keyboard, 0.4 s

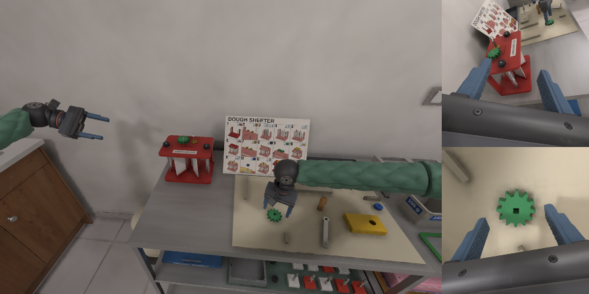R 225 652 469, 0 100 0, -89 0 45, 78. L -452 367 626, 95 31 8, -11 55 -83, 65. Base. Camera 1564, 0 59 81, 100 0 0

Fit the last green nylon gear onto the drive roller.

R> d1 f2
